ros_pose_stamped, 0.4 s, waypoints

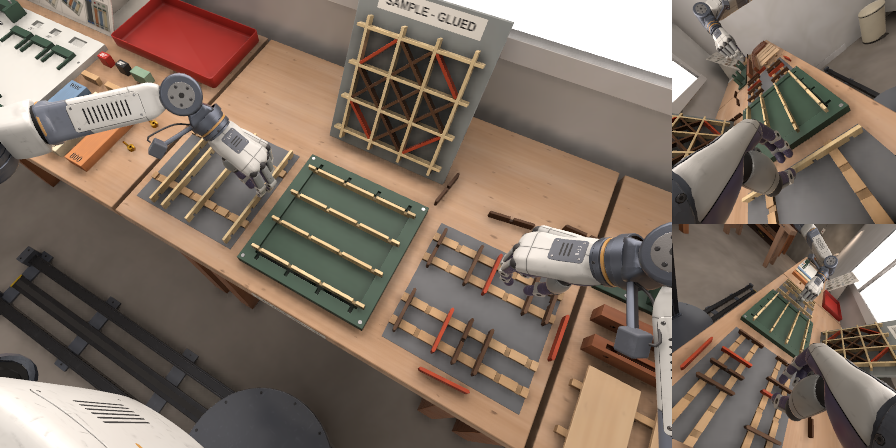R 554 -308 138, -1 0 -100, -1 100 0, 7, tips 15 31 124, 16 62 125, 6 44 74, -10 40 66, -21 39 59. L 532 203 45, -1 -8 -100, -1 100 -8, 14, tips 15 -32 124, 23 -62 126, 6 -61 125, -10 -40 66, -21 -39 59. Camera 262 -196 740, 36 27 -89, 52 -85 -5
right_pose: {position: {x: 0.5538, y: -0.3084, z: 0.1380}, orientation: {x: 0.003, y: -1.000, z: -0.001, w: 0.003}}
right_gripper: {position: 0.0066}
right_thumb: {thumb_x: 0.0150, thumb_y: 0.0313, thumb_z: 0.1244}
right_index: {index_x: 0.0155, index_y: 0.0620, index_z: 0.1253}
right_middle: {middle_x: 0.0062, middle_y: 0.0439, middle_z: 0.0743}
right_ring: {ring_x: -0.0100, ring_y: 0.0401, ring_z: 0.0663}
right_little: {little_x: -0.0210, little_y: 0.0391, little_z: 0.0593}
left_pose: {position: {x: 0.5325, y: 0.2026, z: 0.0448}, orientation: {x: 0.006, y: -0.999, z: 0.040, w: 0.003}}
left_gripper: {position: 0.0141}
left_thumb: {thumb_x: 0.0148, thumb_y: -0.0323, thumb_z: 0.1242}
left_index: {index_x: 0.0232, index_y: -0.0617, index_z: 0.1260}
left_middle: {middle_x: 0.0064, middle_y: -0.0612, middle_z: 0.1252}
left_ring: {ring_x: -0.0100, ring_y: -0.0403, ring_z: 0.0660}
left_little: {little_x: -0.0210, little_y: -0.0391, little_z: 0.0594}

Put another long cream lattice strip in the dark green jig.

right_pose: {position: {x: 0.5540, y: -0.3083, z: 0.1378}, orientation: {x: 0.003, y: -1.000, z: -0.001, w: 0.003}}
right_gripper: {position: 0.0069}
right_thumb: {thumb_x: 0.0149, thumb_y: 0.0318, thumb_z: 0.1249}
right_index: {index_x: 0.0150, index_y: 0.0621, index_z: 0.1251}
right_middle: {middle_x: 0.0061, middle_y: 0.0438, middle_z: 0.0742}
right_ring: {ring_x: -0.0101, ring_y: 0.0404, ring_z: 0.0662}
right_little: {little_x: -0.0214, little_y: 0.0389, little_z: 0.0597}
left_pose: {position: {x: 0.5325, y: 0.2032, z: 0.0225}, orientation: {x: 0.006, y: -0.999, z: 0.039, w: 0.003}}
left_gripper: {position: 0.0139}
left_thumb: {thumb_x: 0.0147, thumb_y: -0.0325, thumb_z: 0.1242}
left_index: {index_x: 0.0231, index_y: -0.0618, index_z: 0.1259}
left_middle: {middle_x: 0.0064, middle_y: -0.0608, middle_z: 0.1251}
left_ring: {ring_x: -0.0096, ring_y: -0.0403, ring_z: 0.0662}
left_little: {little_x: -0.0207, little_y: -0.0391, little_z: 0.0594}
